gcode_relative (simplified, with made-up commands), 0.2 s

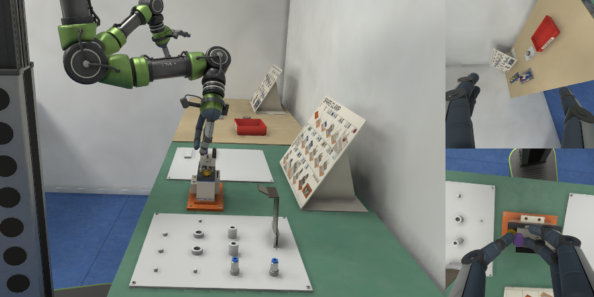R 407 -241 966, -18 6 -98, 9 100 5, 18, tips 0 -18 145, 12 23 147, -12 13 147. L 469 491 1189, 71 50 -50, -41 -28 -87, 126, tips 0 75 145, 12 -74 147, -12 -74 147. Base. Camera 160 -1295 1282, 27 92 -28, 96 -27 4

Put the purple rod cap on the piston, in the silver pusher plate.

T1 G91 G1 X6.5 Y13.6 Z-9.1 A0.5 B0.2 C3.1 S4.0
T2 G91 G1 X0.1 Y0.4 Z-0.2
